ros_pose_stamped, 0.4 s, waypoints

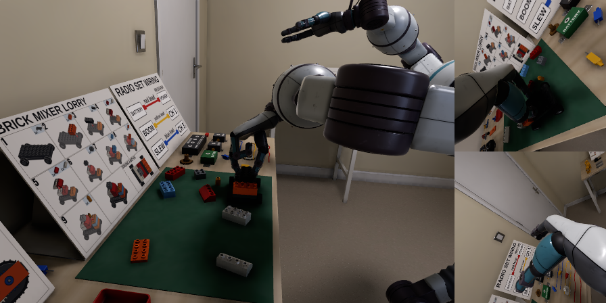R 482 -539 450, 97 7 -25, 1 -98 -22, 119, tips 21 -14 152, 30 130 154, 6 130 155. L 674 -227 70, 8 45 -89, -99 17 0, 12, tips 21 -35 153, 23 -80 154, 9 -56 79. Base. Camera 825 539 414, -11 -93 -35, -99 11 4
right_pose: {position: {x: 0.4820, y: -0.5387, z: 0.4499}, orientation: {x: -0.787, y: 0.062, z: -0.607, w: 0.091}}
right_gripper: {position: 0.1190}
right_thumb: {thumb_x: 0.0213, thumb_y: -0.0135, thumb_z: 0.1519}
right_index: {index_x: 0.0300, index_y: 0.1296, index_z: 0.1536}
right_middle: {middle_x: 0.0057, middle_y: 0.1303, middle_z: 0.1545}
left_pose: {position: {x: 0.6741, y: -0.2272, z: 0.0696}, orientation: {x: -0.627, y: 0.742, z: 0.151, w: 0.181}}
left_gripper: {position: 0.0125}
left_thumb: {thumb_x: 0.0211, thumb_y: -0.0350, thumb_z: 0.1528}
left_index: {index_x: 0.0232, index_y: -0.0802, index_z: 0.1541}
left_middle: {middle_x: 0.0089, middle_y: -0.0556, middle_z: 0.0794}
base: {forward: 0.0000, left: 0.0000, turn_left: 0.000}

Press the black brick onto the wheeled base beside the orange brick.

right_pose: {position: {x: 0.4821, y: -0.5386, z: 0.4498}, orientation: {x: -0.787, y: 0.062, z: -0.607, w: 0.091}}
left_pose: {position: {x: 0.6751, y: -0.2277, z: 0.0638}, orientation: {x: -0.637, y: 0.733, z: 0.132, w: 0.196}}
left_gripper: {position: 0.0000}
left_thumb: {thumb_x: 0.0246, thumb_y: -0.0642, thumb_z: 0.1423}
left_index: {index_x: 0.0283, index_y: -0.0506, index_z: 0.1432}
base: {forward: -0.0001, left: 0.0000, turn_left: 0.000}
